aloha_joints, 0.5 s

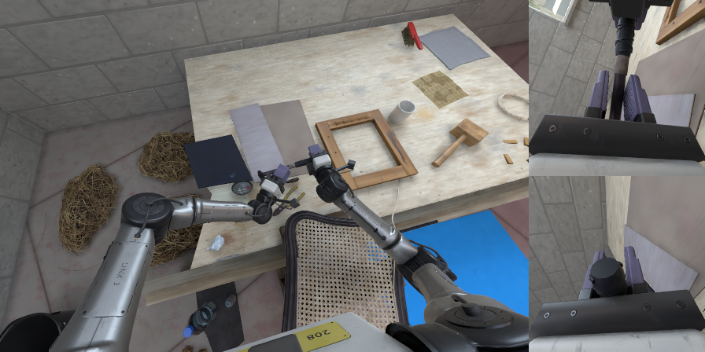R joints 0 33 -24 113 -26 -44 -43, 520 -284 192, 95 -9 -30, -31 -20 -93, 21. L joints 61 5 -122 84 -58 -61 -126, 475 -154 180, 69 -72 8, -11 -21 -97, 22. Torso joints 111. Base. Camera 216 -14 816, 37 -9 -92, -25 -97 0
[1.072, 0.080, -2.122, 1.471, -1.011, -1.059, -2.193, 0.24, 0.007, 0.582, -0.422, 1.972, -0.448, -0.772, -0.757, 0.23, 0.111, 0.000, 0.000, 0.000]

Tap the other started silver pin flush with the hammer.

[1.067, 0.114, -2.139, 1.524, -1.025, -1.088, -2.207, 0.43, 0.006, 0.577, -0.421, 1.971, -0.451, -0.770, -0.752, 0.00, 0.112, 0.000, 0.000, 0.000]
